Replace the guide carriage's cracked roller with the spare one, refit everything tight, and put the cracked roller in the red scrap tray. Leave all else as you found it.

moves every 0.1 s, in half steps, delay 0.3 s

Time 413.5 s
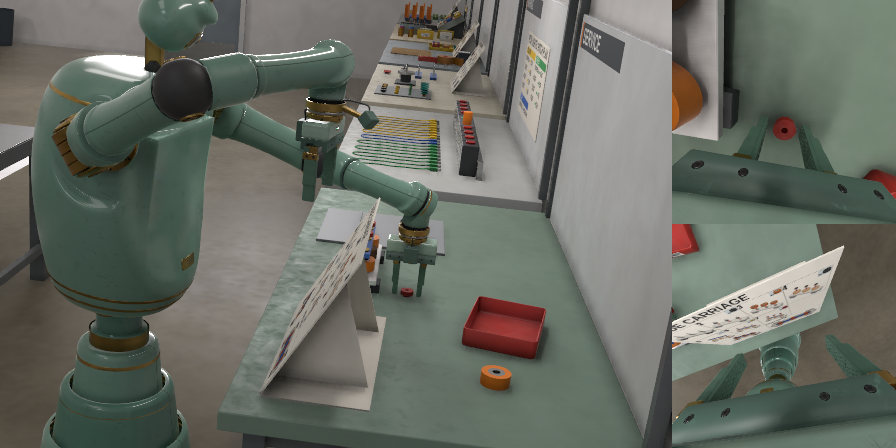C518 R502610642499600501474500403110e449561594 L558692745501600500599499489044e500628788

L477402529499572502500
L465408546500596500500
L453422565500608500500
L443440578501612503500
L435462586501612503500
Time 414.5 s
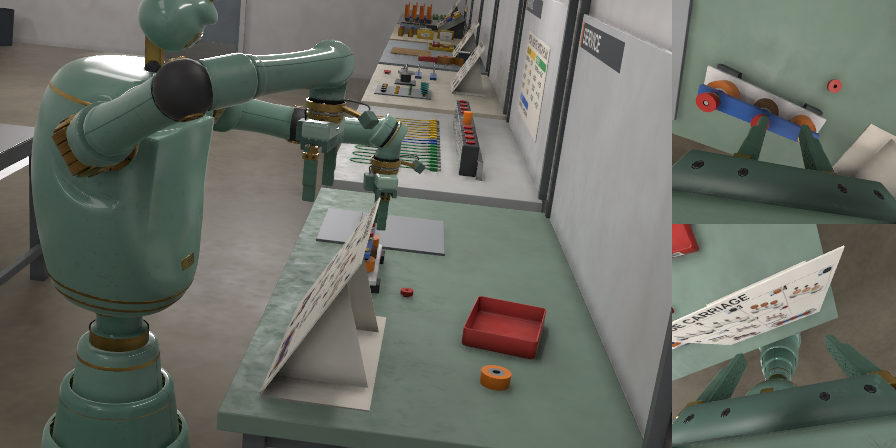C518 R502610642499600501474500403110e449561594 L537663773500600500490500400044e483615820

L498526504500590500500
L499516502500568500500
L497508501500540500500
hold
hold
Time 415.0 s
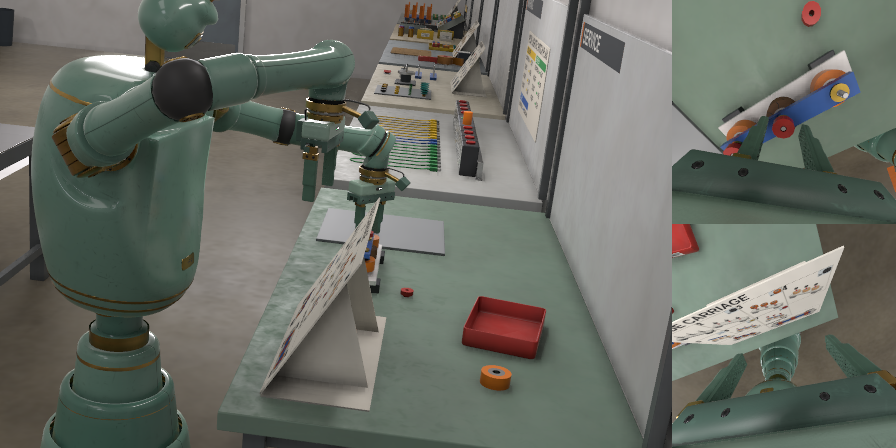C518 R502610642499600501474500403110e449561594 L534670777500600500417499445044e478619823

hold
hold
L500500500500450500475
L502500501500402500500
L502498501500384500500
L501498498500384500500
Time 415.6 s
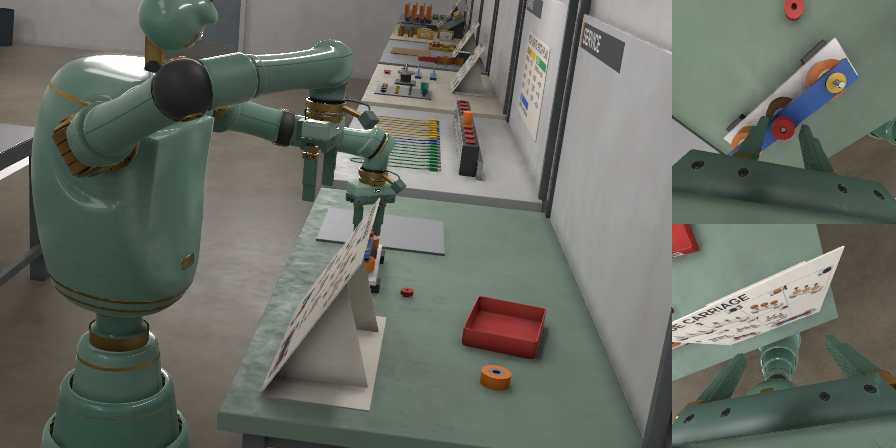C518 R502610642499600500474500403110e449561594 L534671777499600499422499438042e478619823

L500498500500384500500
L500500500500382500500
L500500500500382500500
L500500500500382500500
L500500500500384500500
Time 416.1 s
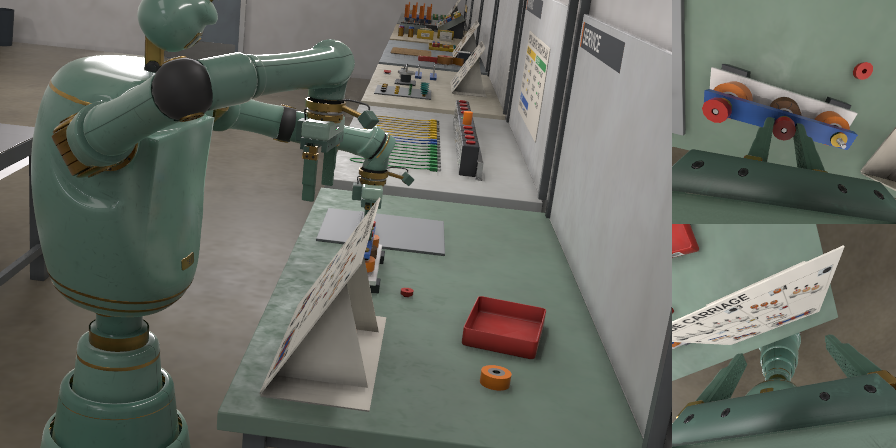C518 R502610642499600500474500403110e449561594 L534671777500600499519499402029e478616823

L500500500500382500500
L500500500500382500500
L500500500500384500500
L500500500500382500500
L500500500500384500500
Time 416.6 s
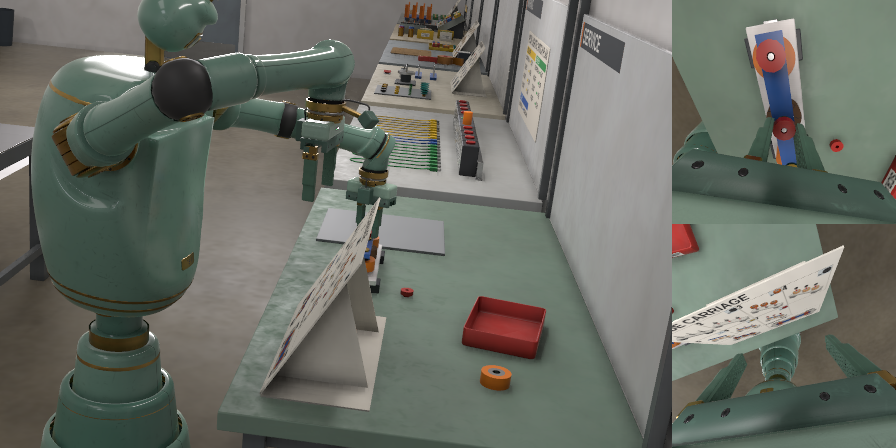C518 R502610642499600500474500403110e449561594 L534671777501600500597499474029e479614824

L499500502500384500500
L499500502500382500500
L499500502500382500500
L499500502500384500500
L497500501500382500500
